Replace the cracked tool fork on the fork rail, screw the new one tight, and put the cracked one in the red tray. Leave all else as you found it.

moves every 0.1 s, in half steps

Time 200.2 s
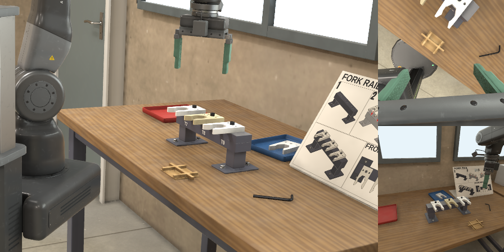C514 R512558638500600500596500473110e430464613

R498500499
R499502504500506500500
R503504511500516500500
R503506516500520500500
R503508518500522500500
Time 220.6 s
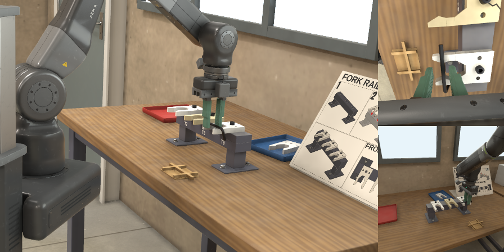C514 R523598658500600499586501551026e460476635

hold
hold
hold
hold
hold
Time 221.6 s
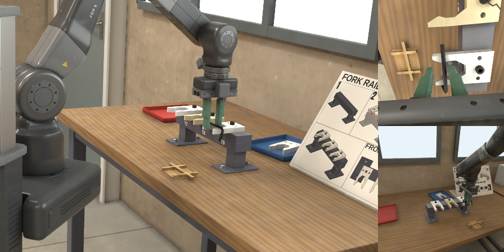C514 R523598658500600499586501551026e460476635

hold
hold
hold
hold
hold
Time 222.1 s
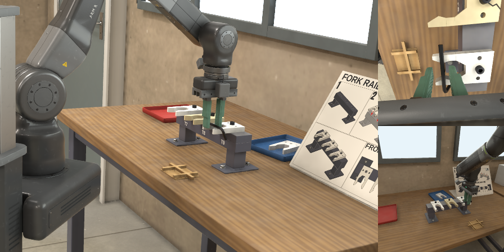C514 R523598658500600499586501551026e460476635

hold
hold
hold
hold
hold
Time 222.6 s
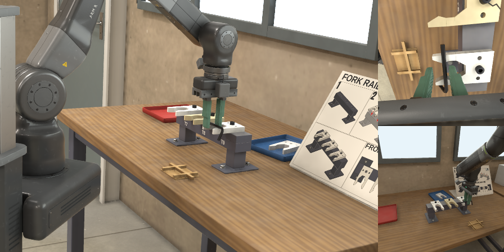C514 R523598658500600499586501551026e460476635

hold
hold
hold
hold
hold
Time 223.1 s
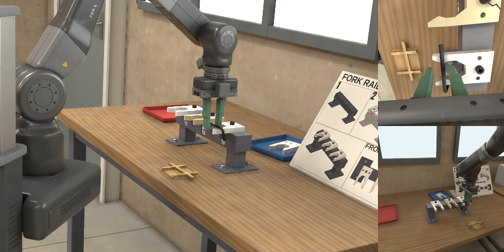C514 R523598658500600499586501551026e460476635

hold
hold
hold
hold
hold
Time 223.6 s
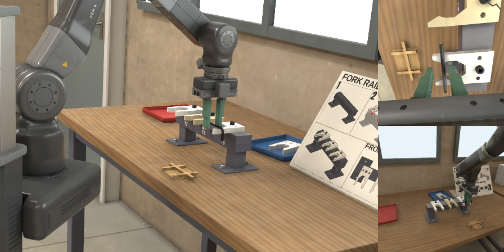C514 R523598658500600499586501551026e460476635

hold
hold
hold
hold
hold
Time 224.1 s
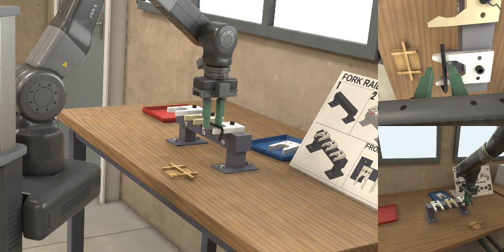C514 R523598658500600499586501551026e460476635

hold
hold
hold
hold
hold
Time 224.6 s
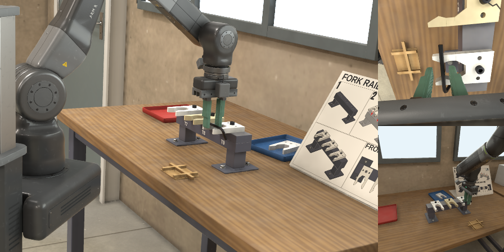C514 R523598658500600499586501551026e460476635

hold
hold
hold
hold
hold
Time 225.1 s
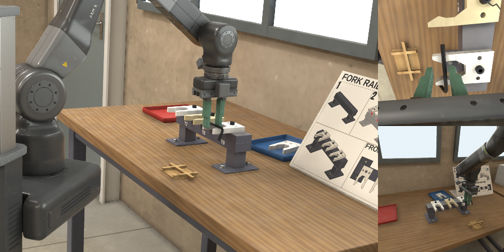C514 R523598658500600499586501551026e460476635

hold
hold
hold
hold
hold
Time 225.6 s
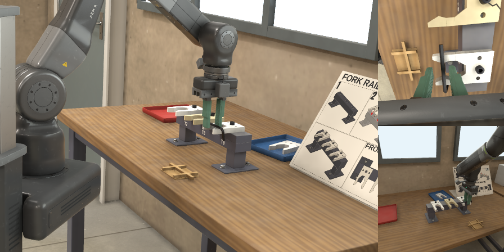C514 R523598658500600499586501551026e460476635

hold
hold
hold
hold
hold
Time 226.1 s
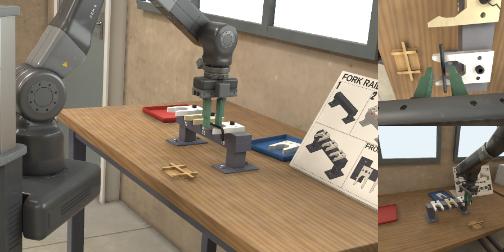C514 R523598658500600499586501551026e460476635

hold
hold
hold
hold
hold
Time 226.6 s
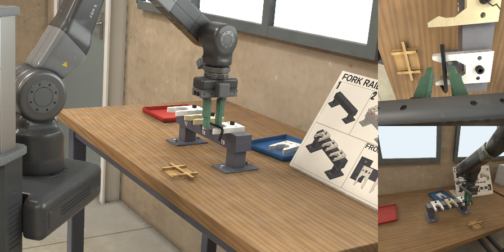C514 R523598658500600499586501551026e460476635

hold
hold
hold
hold
hold
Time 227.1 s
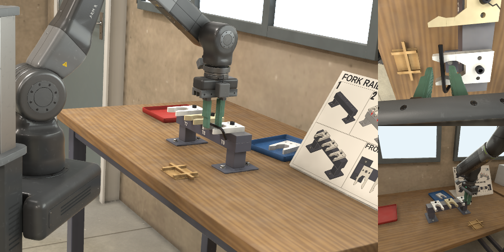C514 R523598658500600499586501551026e460476635

hold
hold
hold
hold
hold
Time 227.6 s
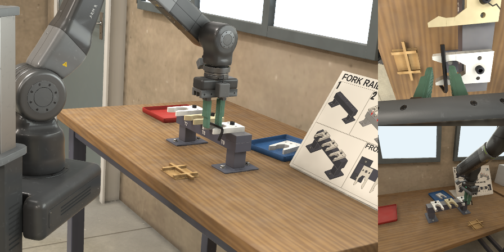C514 R523598658500600499586501551026e460476635

hold
hold
hold
hold
hold
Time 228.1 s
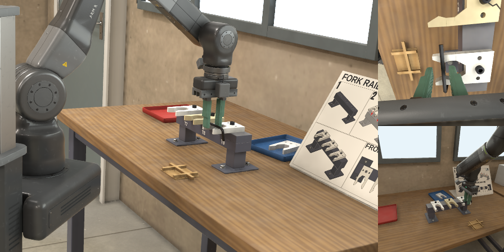C514 R523598658500600499586501551026e460476635

R499502502500502500495
R501506504500504500500
R501510503
R502508501501502498495
R500504500
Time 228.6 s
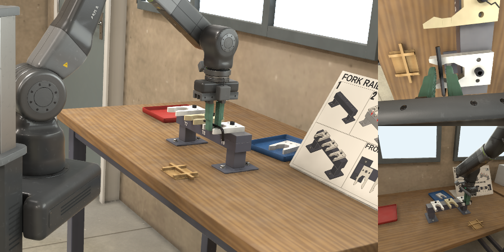C514 R523600658500600499587500549016e461477636

R498500499500500500497
R496498499500500500500
hold
hold
hold
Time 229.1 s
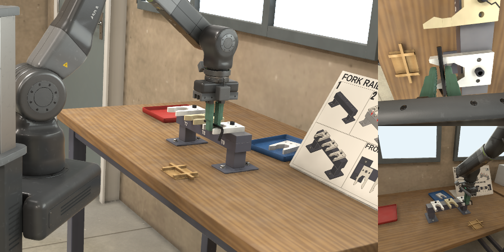C514 R523600658500600499587500549013e461477636

hold
hold
hold
hold
hold
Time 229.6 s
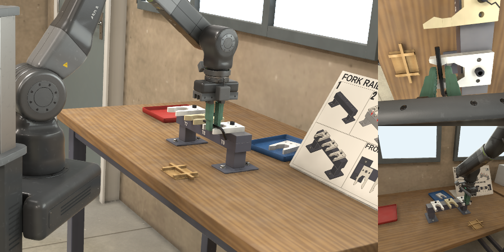C514 R523600658500600499587500549013e461477636

hold
hold
hold
hold
hold
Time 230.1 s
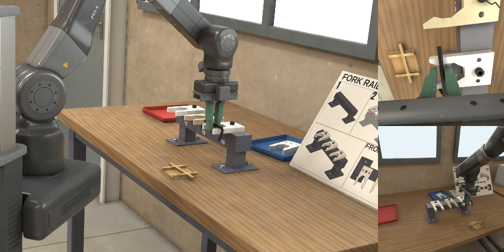C514 R523600658500600499587500549013e461477636

hold
hold
hold
hold
hold
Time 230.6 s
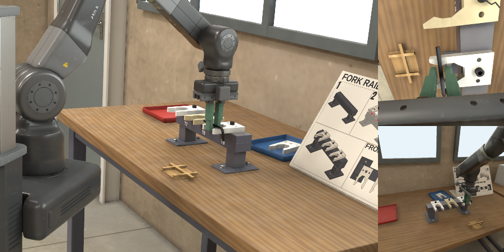C514 R523600658500600499587500549013e461477636

hold
hold
hold
hold
hold
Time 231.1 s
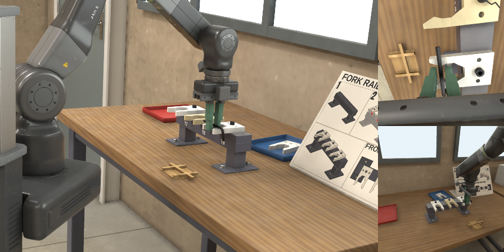C514 R523600658500600499587500549013e461477636

hold
hold
hold
hold
hold
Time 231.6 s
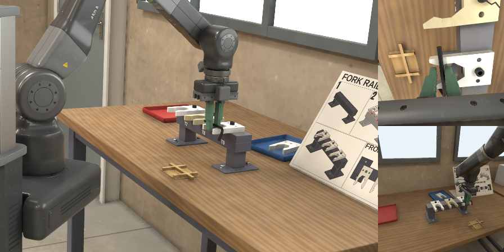C514 R523600658500600499587500549013e461477636

hold
hold
hold
hold
hold
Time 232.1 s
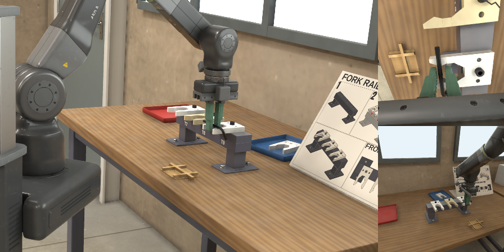C514 R523600658500600499587500549013e461477636

hold
hold
hold
hold
hold
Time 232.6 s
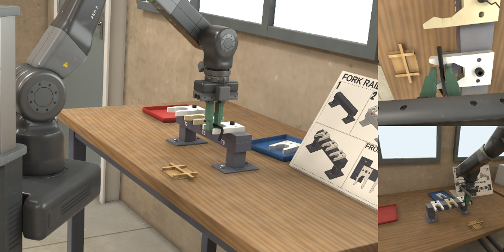C514 R523600658500600499587500549013e461477636

hold
hold
hold
hold
hold
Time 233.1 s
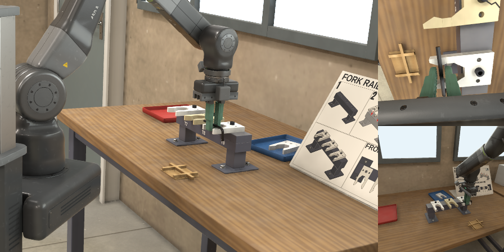C514 R523600658500600499587500549013e461477636

hold
hold
hold
hold
hold
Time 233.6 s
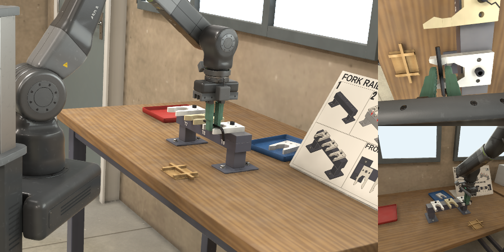C514 R523600658500600499587500549013e461477636

hold
hold
hold
hold
hold
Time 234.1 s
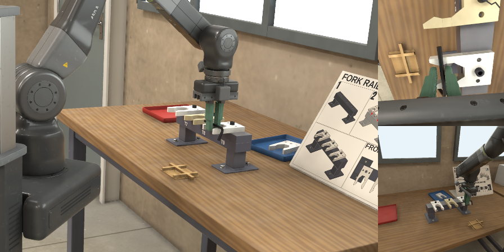C514 R523600658500600499587500549013e461477636

hold
hold
hold
hold
hold
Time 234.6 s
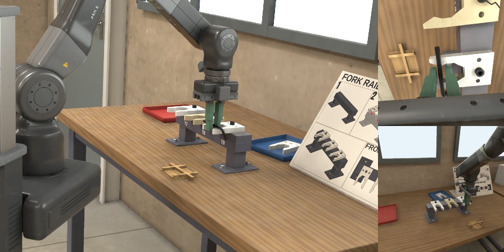C514 R523600658500600499587500549013e461477636

hold
hold
hold
hold
hold
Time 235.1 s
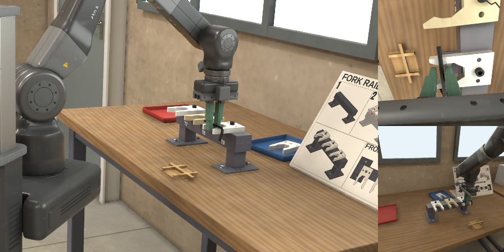C514 R523600658500600499587500549013e461477636

hold
hold
hold
hold
hold
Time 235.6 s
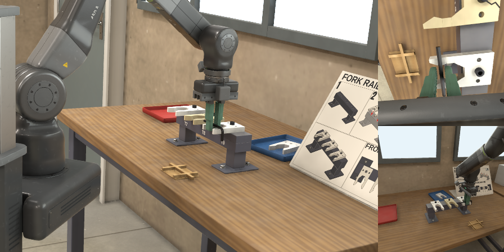C514 R523600658500600499587500549013e461477636

hold
hold
hold
hold
hold
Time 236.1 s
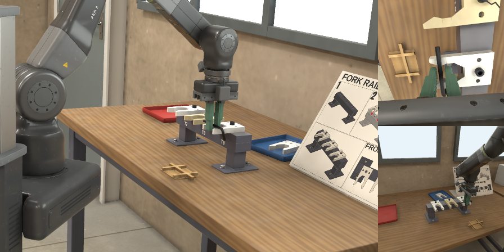C514 R523600658500600499587500549013e461477636

hold
hold
hold
hold
hold
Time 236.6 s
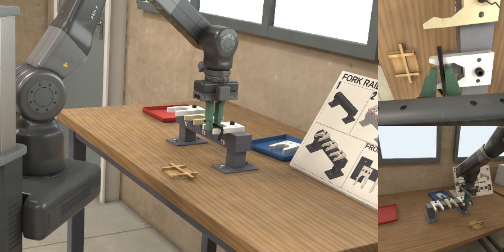C514 R523600658500600499587500549013e461477636

hold
hold
hold
hold
hold
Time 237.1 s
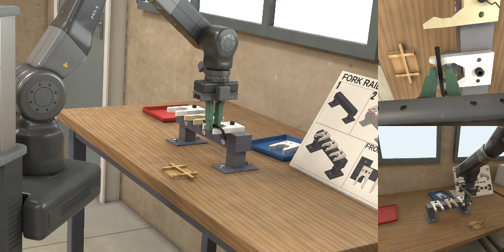C514 R523600658500600499587500549013e461477636

hold
hold
hold
hold
hold
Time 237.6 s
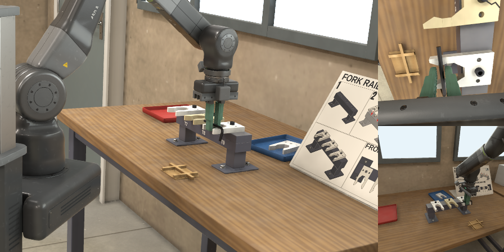C514 R523600658500600499587500549013e461477636

hold
hold
hold
hold
hold
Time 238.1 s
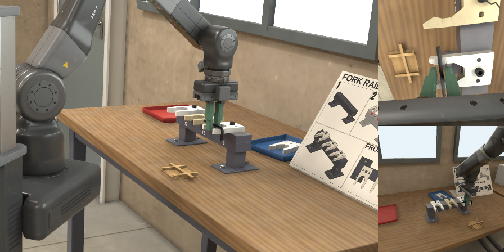C514 R523600658500600499587500549013e461477636

hold
hold
hold
hold
hold
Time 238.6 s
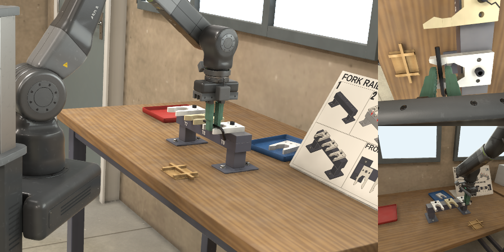C514 R523600658500600499587500549013e461477636

hold
hold
hold
hold
hold
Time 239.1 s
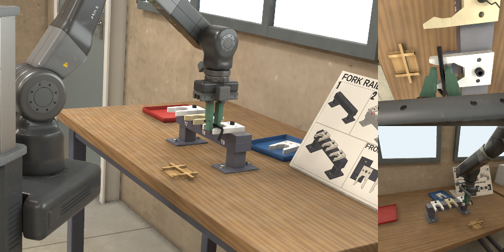C514 R523600658500600499587500549013e461477636

hold
hold
hold
hold
hold
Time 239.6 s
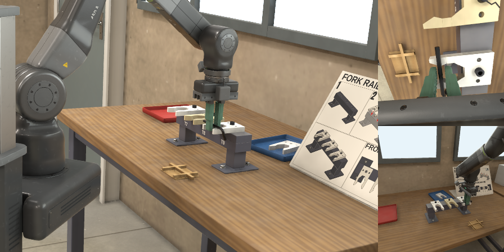C514 R523600658500600499587500549013e461477636

hold
hold
hold
hold
hold
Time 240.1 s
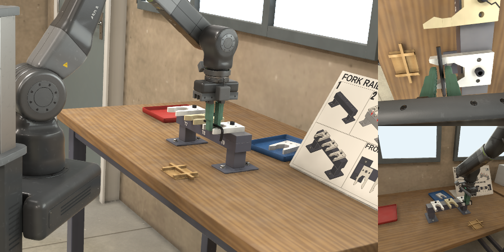C514 R523600658500600499587500549013e461477636

hold
hold
hold
hold
hold
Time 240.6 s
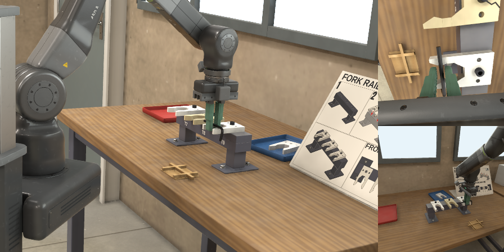C514 R523600658500600499587500549013e461477636

hold
hold
hold
hold
hold
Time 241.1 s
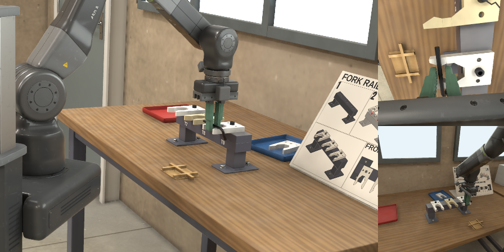C514 R523600658500600499587500549013e461477636

hold
hold
hold
hold
hold
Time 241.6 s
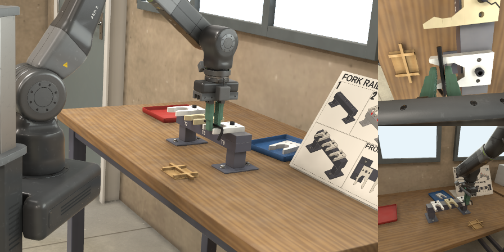C514 R523600658500600499587500549013e461477636

hold
hold
hold
hold
hold
